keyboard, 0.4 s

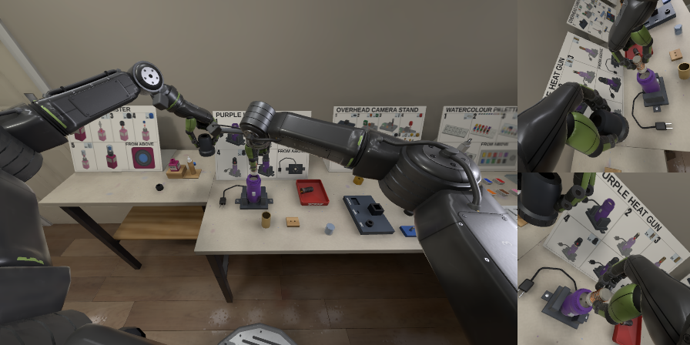R -17 354 449, 0 100 -1, -2 1 100, 15, tips 15 31 124, 23 61 126, 6 62 125, -10 42 56, -22 42 51. L -175 299 498, 0 100 0, -89 0 -45, 35, tips 15 -21 124, 24 -70 125, 7 -72 125, -10 -43 55, -22 -42 51. Base. Camera 549, 0 66 75, 100 0 0

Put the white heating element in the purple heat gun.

R> a1 f12 w1 x15 L> x15
